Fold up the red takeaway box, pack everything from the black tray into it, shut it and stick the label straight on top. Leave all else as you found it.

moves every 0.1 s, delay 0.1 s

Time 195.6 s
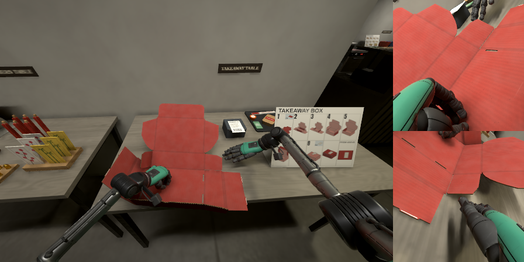C539 R561644364500600501403500523028t555604574i526640601m504653602r482645597l461621588e586585280 L466643334507599512449514415005t515463624i521443625m504443625r487442622l473441609e404598237 E495535

R482505505500499500500t501500500
R482503503500499500500
R485502500500498500500
R493498495t497501500
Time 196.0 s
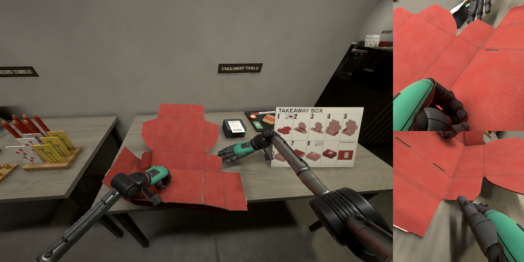C539 R553646366500600501402500521028t557603574i526640601m504653602r482645597l461621588e582585282 L466643334507599512449514415005t515463624i521443625m504443625r487442622l473441609e404598237 E495535

R498494490500499500500t496501500
R501492488500499500500t497501500i500503495
R500493488499498500500t502499500i501504495 Lt501505502
R499493489t502499500i501504494
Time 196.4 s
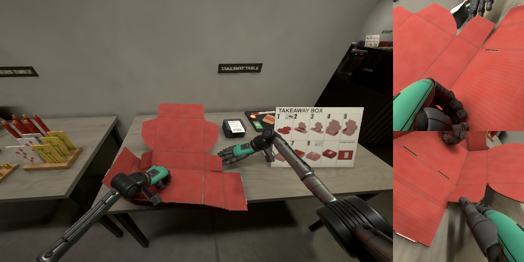C539 R552643361500600501402500520027t553605574i526641601m504653602r482645597l461621588e585587278 L466643334507599512449514415005t515463624i521443625m504443625r487442622l473441609e404598237 E495535

R498493489i501504494
R498494488i501503494
R497496488i501503494 Lt501506501
R497497487i502503494
